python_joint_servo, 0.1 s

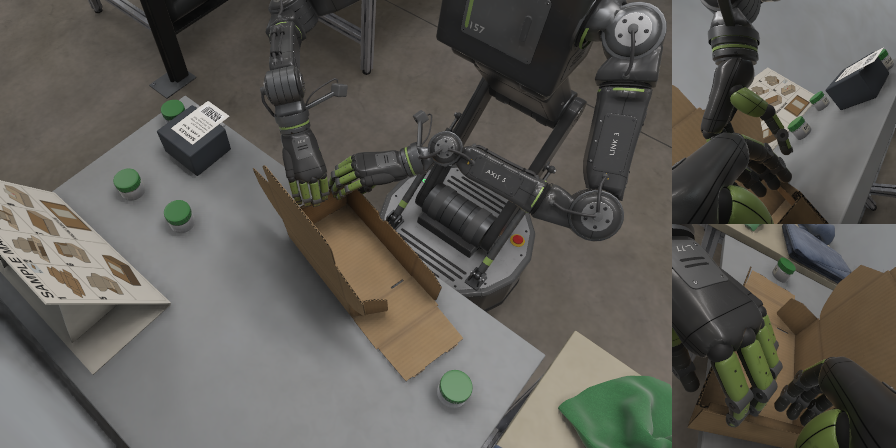R joints 56 41 -55 96 76 -67 -15, 506 -126 883, -1 0 -100, 51 86 -1, 36, tips 15 21 125, 21 72 126, 4 73 125, -12 73 122, -27 75 110. L joints 46 25 -78 113 0 -47 56, 446 -87 858, 38 -34 -86, -62 59 -51, 48, tips 15 -15 125, 21 -78 125, 5 -79 125, -12 -79 122, -28 -81 109. Torso joints 393. Base. Camera 959 356 1801, -38 -36 -85, -66 75 -2
right.servo_j([0.979, 0.715, -0.964, 1.681, 1.324, -1.175, -0.266])
right.gripper.move(0.036)
right.move_thumb(0.015, 0.021, 0.125)
right.move_index(0.021, 0.072, 0.126)
right.move_middle(0.004, 0.073, 0.125)
right.move_ring(-0.012, 0.073, 0.122)
right.move_little(-0.027, 0.075, 0.110)
left.servo_j([0.801, 0.441, -1.353, 1.967, -0.006, -0.822, 0.970])
left.gripper.move(0.048)
left.move_thumb(0.015, -0.015, 0.125)
left.move_index(0.021, -0.078, 0.125)
left.move_middle(0.005, -0.079, 0.125)
left.move_ring(-0.012, -0.079, 0.122)
left.move_little(-0.028, -0.081, 0.109)
torso.move(0.393)
base.move(0.000, 0.000, 0.000)

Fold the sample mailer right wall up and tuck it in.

right.servo_j([0.970, 0.732, -0.964, 1.722, 1.268, -1.164, -0.158])
right.gripper.move(0.037)
right.move_thumb(0.015, 0.020, 0.124)
right.move_index(0.021, 0.073, 0.126)
right.move_little(-0.027, 0.076, 0.110)
left.servo_j([0.806, 0.430, -1.383, 1.917, 0.055, -0.832, 0.958])
left.gripper.move(0.033)
left.move_thumb(0.015, -0.016, 0.125)
left.move_middle(0.005, -0.058, 0.124)
torso.move(0.392)
